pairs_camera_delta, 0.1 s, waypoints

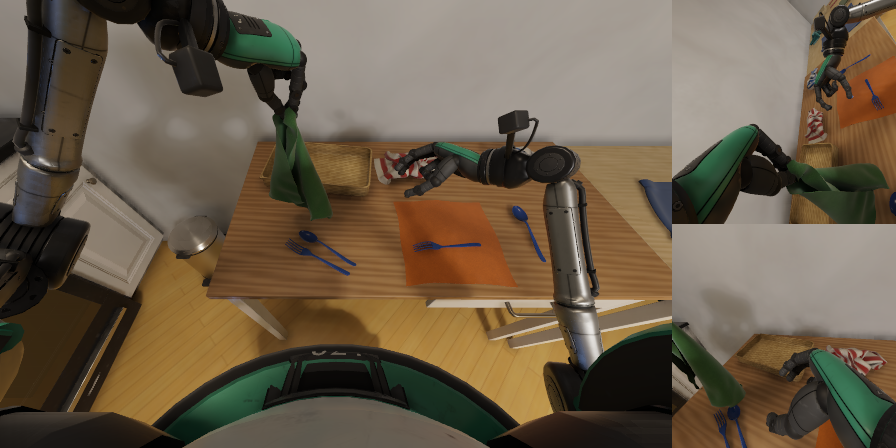R 148 -93 470, -74 42 52, -6 -82 57, 55, tips 15 13 124, 23 83 125, 6 82 125, -10 40 65, -21 39 59. L -75 -185 357, 1 24 97, -84 52 -12, 0, tips 15 -37 126, 23 -48 125, 7 -48 126, -10 -43 56, -22 -42 51. Base. Head 0 52. Camera 1376, 0 -58 -82

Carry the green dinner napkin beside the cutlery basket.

R: position x=-4 y=+3 z=+2 rotation rx=+0.0 ry=+0.7 rz=+4.1 grip=-8 thumb thumb_x=+0 thumb_y=+5 thumb_z=+0 index index_x=+0 index_y=-4 index_z=+0 middle middle_x=+0 middle_y=-4 middle_z=+0 ring ring_x=+0 ring_y=+0 ring_z=-1 little little_x=+0 little_y=+0 little_z=+0 | L: position x=+2 y=-5 z=+4 rotation rx=+1.3 ry=-2.4 rz=-10.7 thumb thumb_x=+2 thumb_y=-22 thumb_z=-8 index index_x=-2 index_y=+9 index_z=-3 middle middle_x=-2 middle_y=+9 middle_z=-5 ring ring_x=+0 ring_y=+0 ring_z=+0 little little_x=+1 little_y=+0 little_z=+1 | base forward=+0 left=+1 turn_left=+0.0 | head pan=+0.9 tilt=-0.7
